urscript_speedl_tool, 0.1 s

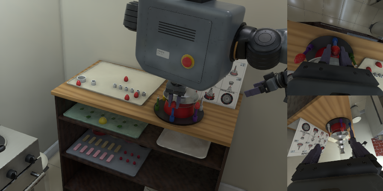R 542 591 1178, -58 64 50, -65 0 -76, 94. L 208 752 1271, 0 100 0, -94 0 34, 29. Base. Camera 861, 4 49 87, 100 -7 0

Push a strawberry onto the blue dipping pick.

speedl(in_tool([0.000, 0.000, 0.000, 0.00, 0.00, 0.00]), a=5) # right
rq_move(0) # right
speedl(in_tool([0.002, -0.001, 0.028, 0.00, 0.00, 0.00]), a=5) # left
rq_move(193) # left
set_base([0.000, 0.000, 0.00])
